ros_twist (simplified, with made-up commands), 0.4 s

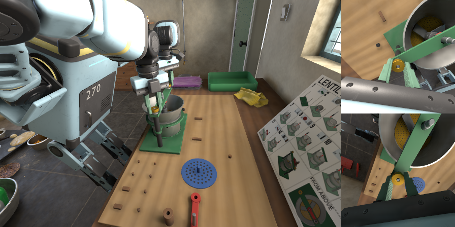R 385 -113 1005, 0 0 -100, 78 63 0, 28. L 385 117 1005, 0 0 -100, -67 -74 0, 28. Base. Camera 555 -554 1265, -21 83 -52, 98 20 -9

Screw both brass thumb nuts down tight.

right_twist: {linear: {x: 0.000, y: -0.001, z: 0.000}, angular: {x: 0.00, y: 0.00, z: -1.05}}
right_gripper: {position: 0.039}
left_twist: {linear: {x: 0.001, y: 0.000, z: 0.000}, angular: {x: 0.01, y: 0.00, z: -1.02}}
left_gripper: {position: 0.039}
cmd_vel: {linear: {x: 0.000, y: 0.000}, angular: {z: 0.000}}
